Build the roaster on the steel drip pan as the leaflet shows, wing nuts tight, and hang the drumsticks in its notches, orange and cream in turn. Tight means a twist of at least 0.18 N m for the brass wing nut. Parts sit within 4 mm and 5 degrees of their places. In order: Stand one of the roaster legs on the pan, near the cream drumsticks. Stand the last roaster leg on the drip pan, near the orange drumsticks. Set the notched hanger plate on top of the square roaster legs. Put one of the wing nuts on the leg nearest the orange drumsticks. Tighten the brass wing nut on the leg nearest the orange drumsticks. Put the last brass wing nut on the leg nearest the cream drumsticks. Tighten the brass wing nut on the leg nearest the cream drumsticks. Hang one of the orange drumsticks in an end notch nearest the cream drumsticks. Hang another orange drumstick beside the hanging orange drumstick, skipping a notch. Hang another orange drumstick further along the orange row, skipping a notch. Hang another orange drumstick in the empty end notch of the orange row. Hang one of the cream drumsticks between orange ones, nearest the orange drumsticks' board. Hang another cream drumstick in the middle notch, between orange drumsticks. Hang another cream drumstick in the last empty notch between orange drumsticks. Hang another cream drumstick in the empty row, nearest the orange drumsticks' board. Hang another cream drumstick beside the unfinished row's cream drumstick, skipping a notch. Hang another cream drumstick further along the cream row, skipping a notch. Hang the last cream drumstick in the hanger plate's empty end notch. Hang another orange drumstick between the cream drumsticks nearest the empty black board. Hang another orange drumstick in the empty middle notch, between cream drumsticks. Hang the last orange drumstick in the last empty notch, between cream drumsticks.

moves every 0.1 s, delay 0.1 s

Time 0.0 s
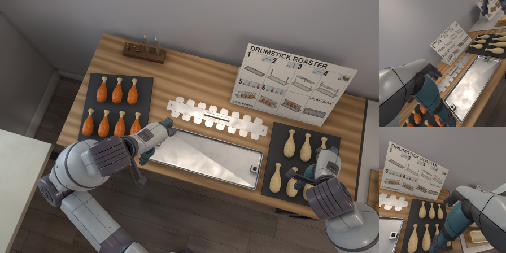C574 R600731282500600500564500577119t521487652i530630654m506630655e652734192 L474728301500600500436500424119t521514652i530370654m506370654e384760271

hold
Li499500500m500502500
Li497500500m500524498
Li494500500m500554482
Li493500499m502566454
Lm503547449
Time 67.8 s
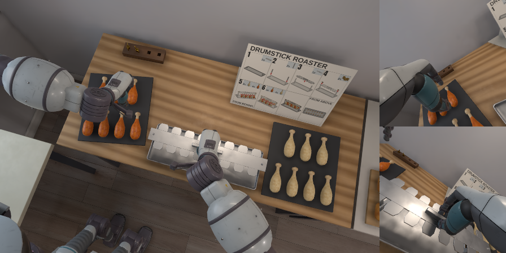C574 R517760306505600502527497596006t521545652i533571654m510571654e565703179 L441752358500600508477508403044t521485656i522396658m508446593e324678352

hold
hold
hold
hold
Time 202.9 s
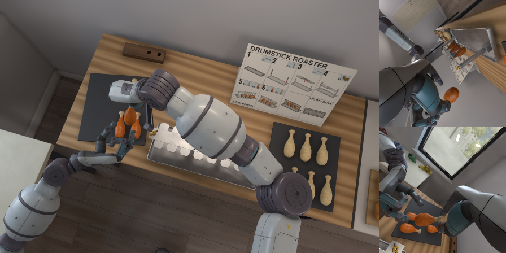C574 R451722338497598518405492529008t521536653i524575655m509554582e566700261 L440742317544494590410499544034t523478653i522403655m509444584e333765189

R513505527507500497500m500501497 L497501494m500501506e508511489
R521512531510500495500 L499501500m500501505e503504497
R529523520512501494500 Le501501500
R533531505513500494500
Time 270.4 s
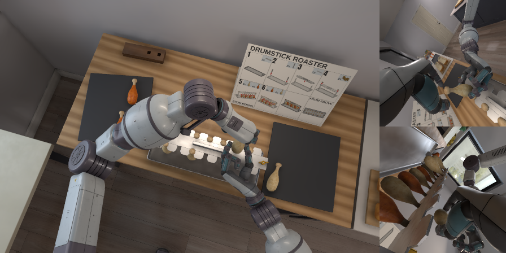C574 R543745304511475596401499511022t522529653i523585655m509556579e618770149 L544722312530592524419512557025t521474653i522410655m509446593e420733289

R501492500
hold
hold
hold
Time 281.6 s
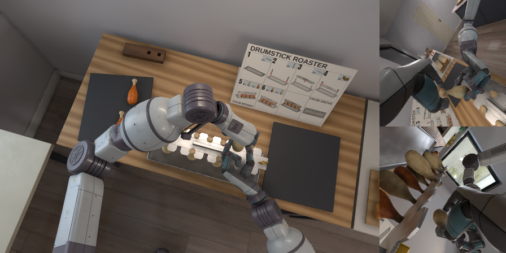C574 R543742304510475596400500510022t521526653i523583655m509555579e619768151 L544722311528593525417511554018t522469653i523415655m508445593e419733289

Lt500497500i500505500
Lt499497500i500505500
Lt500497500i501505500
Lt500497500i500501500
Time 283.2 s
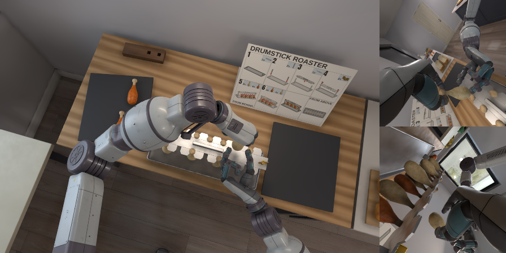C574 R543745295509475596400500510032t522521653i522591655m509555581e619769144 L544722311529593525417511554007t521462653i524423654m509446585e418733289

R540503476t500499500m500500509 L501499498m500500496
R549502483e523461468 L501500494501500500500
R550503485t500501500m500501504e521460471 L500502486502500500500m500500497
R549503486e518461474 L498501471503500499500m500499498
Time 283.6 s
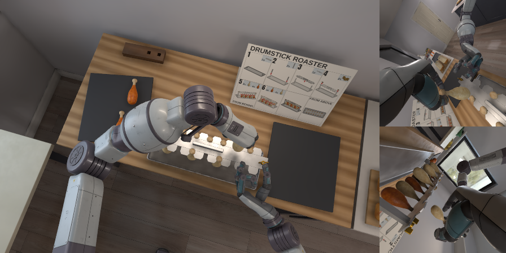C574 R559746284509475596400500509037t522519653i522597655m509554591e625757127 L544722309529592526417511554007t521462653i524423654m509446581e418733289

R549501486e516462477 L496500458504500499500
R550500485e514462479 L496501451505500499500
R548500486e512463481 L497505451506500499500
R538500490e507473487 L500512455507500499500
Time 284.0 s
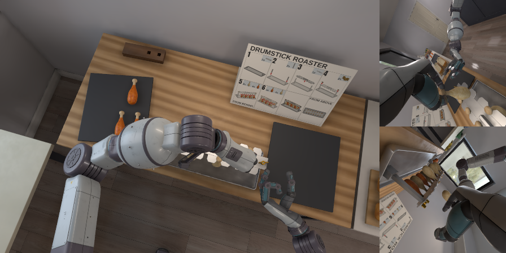C574 R580747277509475597400500509036t522519653i522597655m509555592e633739116 L543723291530590533417508555007t521462653i524423654m509445579e415736287

R524501495e503486492 L503522460507500499500
R512501498e500496496 L506533469507500499500
Re499501498 L508539478506500499500
L509545485506501499500
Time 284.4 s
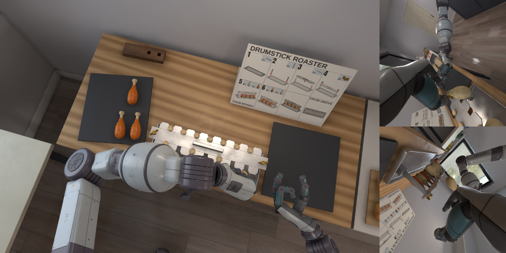C574 R589747275509475596400500509036t522519653i522597655m509555592e636730113 L545733276531585543416503555007t521462653i524423654m509445579e413743284

L509549490506501499500
L509547496505500499500
L509542502504500499500
L508528508
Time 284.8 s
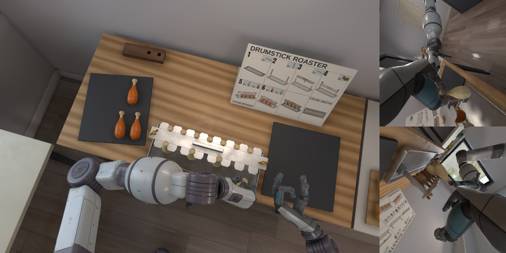C574 R589747275509475596400500510036t522519653i522597655m509555592e636731113 L549754273532581549417500555007t521462653i524423654m509445579e411754277

L505513511
L502504507
hold
hold
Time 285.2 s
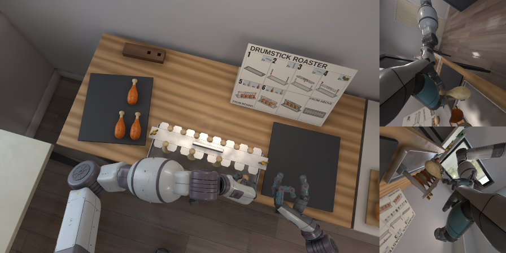C574 R589747275510475596400500510036t522519653i522597655m509555592e636731112 L551759276533580550417499555007t521462653i524423654m509445579e410757275

L500499500
hold
hold
Lt502488497i501510497m500499499
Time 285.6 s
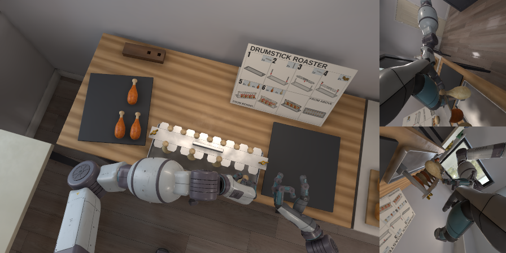C574 R589747275510475596400500510036t522519653i522597655m509555592e636731112 L551759276533580550417499556007t521462653i524423654m509445579e410757275

hold
hold
L499498507
L500497515
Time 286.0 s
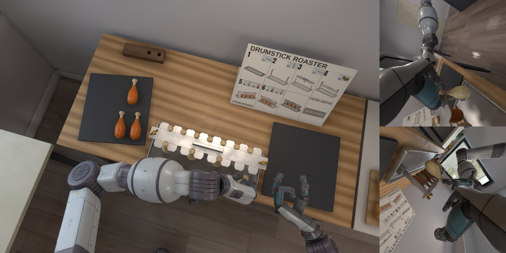C574 R589747275510475596400500510036t522519653i522597655m509555592e636731112 L551759276533580550417499556008t522462653i524423654m509444579e410757275

L503498521
L506500523
L506501519
L504501513t501492498i501508498
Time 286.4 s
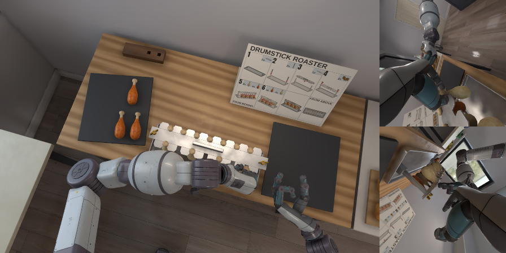C574 R589747275510475596400500510036t522519653i522597655m509555592e636731112 L553759285533580550417499556008t522462653i524423654m509444578e411755276

L501501506t500497499i500503499
L499501502t500501500i500499500
hold
L499500500501500500500t500501500i500499500
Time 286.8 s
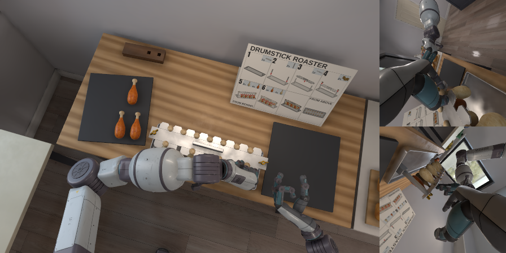C574 R589747275510475596400500510036t522519653i522597655m509555592e636731112 L553759288533580550417499556010t522463653i523421655m509444578e411755277

Lt500501500
Lt500503500i500497500
L501495500t500504500i499495500
L501488500
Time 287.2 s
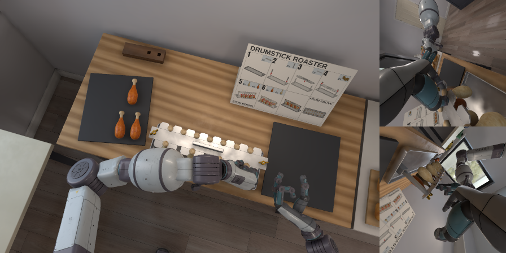C574 R589747275510475596400500510036t522519653i522597655m509555592e636731112 L553759288533580551417499556013t522465653i523419655m509444578e411755277

L500478498t500502500m500501505
L498472496m500502509
L499476495t500501500m500502509
L500485495m500502505
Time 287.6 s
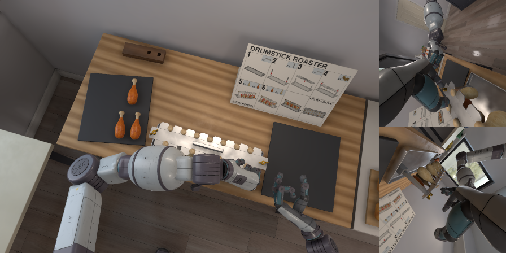C574 R589747275510475596400500510036t522519653i522597655m509555592e636731112 L553749287533579551417499556016t521467653i523416655m509446585e413751279

L500493497m500501504
Lm500500503
Lm500500503
Lm500499502
L499499501t500501500m500499502
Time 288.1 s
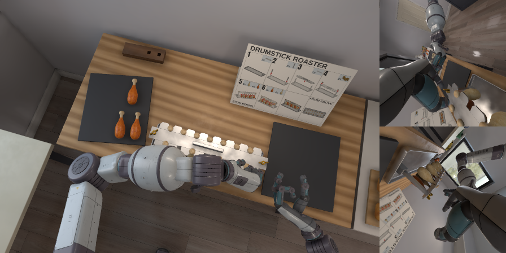C574 R589747275510475596400500510036t522519653i522597655m509555592e636731112 L553747286533580551417499556016t521468653i523416655m509447591e414749281

L493500503499499500500
L484500506498498501500t500502500i500499500
L470499511496497501500
L459498515495496502500t500502500i500498500
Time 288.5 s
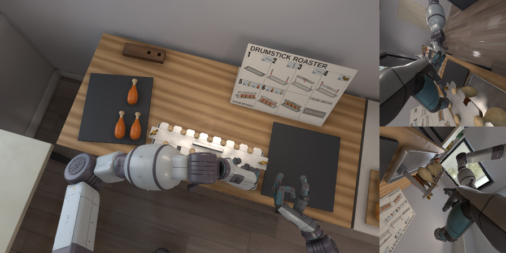C574 R589747275510475596400500510036t522519653i522597655m509555592e636731112 L548746287531581550416499554018t521469653i523415655m509446592e411749280

L453501519494496502500
L452502521494495503500t500502500i499498500
L452501521494495503500
L453499519494495503500t500502500
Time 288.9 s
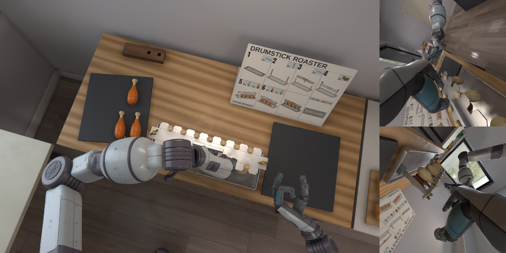C574 R589747275509475596400500510036t522519653i522597655m509555592e636731113 L527747296525586545412501548021t521471653i522413655m509446593e393746277

L451500519493495503500i500499500
L450502520493495503500i500498500
L450502521494495503500
L451501522494495503500t501501500
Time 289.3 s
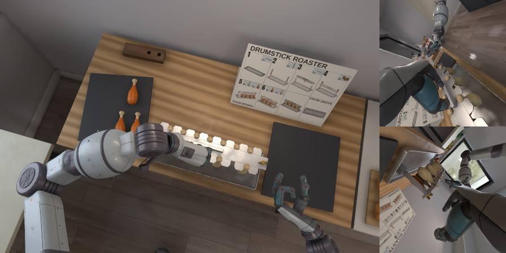C574 R589747275509475596400500510036t522519653i522597655m509555592e636731113 L506747304519590538409502542023t521472653i522412655m509446593e376742272

L452500521493495503500t500502500i499499500
L453500520493495504500
L453500520494494504500t500502500i500498500
L451500519494494503500
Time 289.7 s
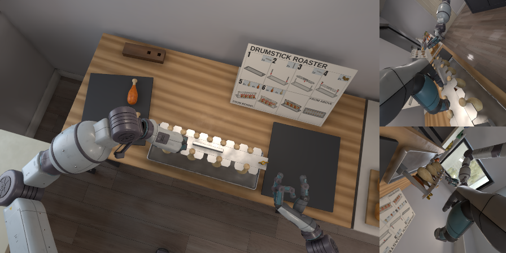C574 R589747275509475596400500510036t522519653i522597655m509555592e636731113 L484747312513594530406502534025t521474653i522411655m509446593e361737266

L450500518494495503500t500502500i500498500
L450499518494495503500
L452501518494495503500t500502500i499498500
L453504517494495503500
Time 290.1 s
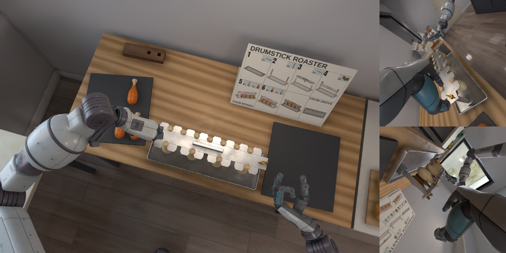C574 R589747275509475596400500510036t522519653i522597655m509555592e636731113 L462747320508597522404501527028t521476653i522408655m509446593e349731259

L455512516493495504500t500502500
L457520515493494503500i500499500
L460529514493494503500e485495486
L462535514493495502500
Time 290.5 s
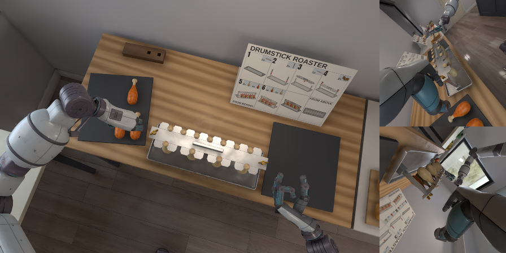C574 R589747275509475596400500510036t522519653i522597655m509555592e636731112 L443754326503599513402500519030t521477653i522407655m509446593e342728253

L467539514494495502500
L472542514494495502500
L476542513495495502500
L480541510496496501500
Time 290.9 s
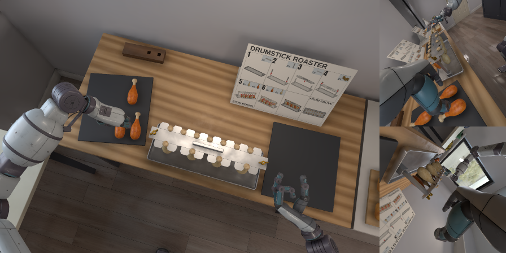C574 R589747275510475596400500510036t522519653i522597655m509555592e636731112 L429771332500600503401499511031t521478653i522407655m509446593e338729248

L489533505
L496522501
L500510500500500501500
hold
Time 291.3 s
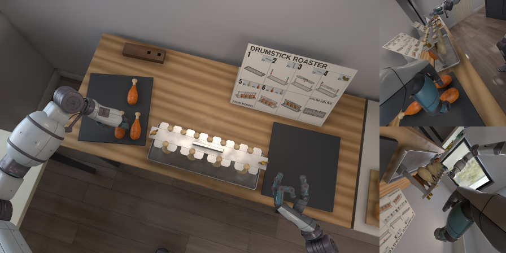C574 R589747275510475596400500510036t522519653i522597655m509555592e636731113 L424784334499600500400499509031t521478653i522407655m509446593e339733247

L500500500
hold
hold
hold
R492497501498500500500 L500503499500498500500
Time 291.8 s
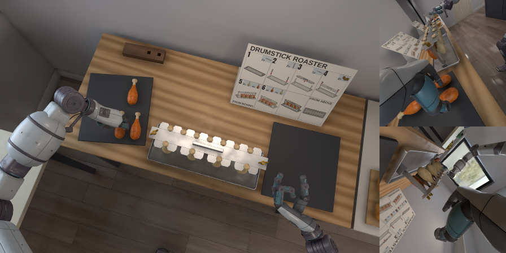C574 R589747275510475596400500510036t522519653i522597655m509555592e636731112 L424784334499600500400499509031t521478653i522407655m509446593e339733247

R483494503494499501500t500501500i500499500 L500509499501496499500
R468489507490498502500 L499517499501496499500
R458487511487498502500i500498500 L498521499500497499500e497502495
R461488510487498502500t500501500 L499517500500498499500
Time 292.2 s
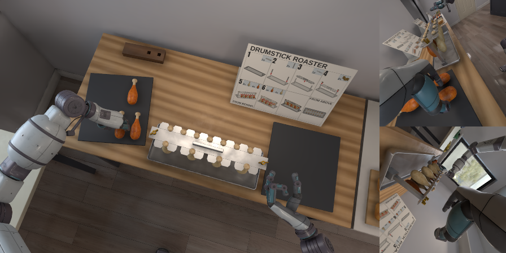C574 R579744277508485599400499508035t522520653i522596655m509555592e637729115 L424789333500600500400500504031t521478653i522407655m509446593e338734245

R471490507489497502500e508490520 L499510501
R476491505491497501500 L500506500
R477491505491498501500t500501500 L501505499t500498500i500502500
R478491505492498502500 L501504499t500495500i500506500
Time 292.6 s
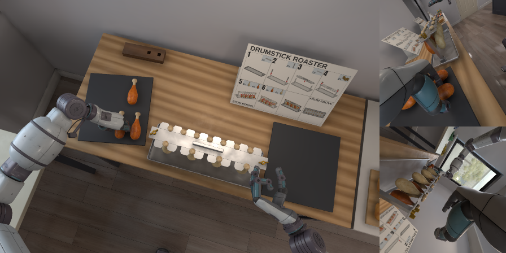C574 R566740281506501600400498506034t522520653i522595655m509555592e640727124 L424793333500600500400500503031t521478653i522407655m509446593e338735244

R480492505493498502500
R481493504493498501500 Lt500496500i501506500
R481493503493499501500 L499500500t500497501i500500499
R481493503494499501500i500499500 Lt500497501i500499500
